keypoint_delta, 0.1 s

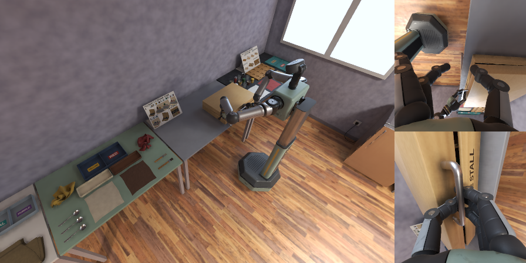R 545 1511 1661, -46 73 51, 49 68 -54, 0, tips 0 -4 143, 23 -2 145, 0 7 148, -23 -2 144. L 282 1384 1347, 18 97 16, -67 0 74, 39, tips 0 29 145, 23 -99 132, 0 -27 147, -23 -103 129. Base. Camera 1618, -1 76 65, 100 1 0

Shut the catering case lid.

R504507496501502499502502499t500516490i500494497m500484492r500495497 L500500499t500500500i500496496m500500500r500500500 B500500500
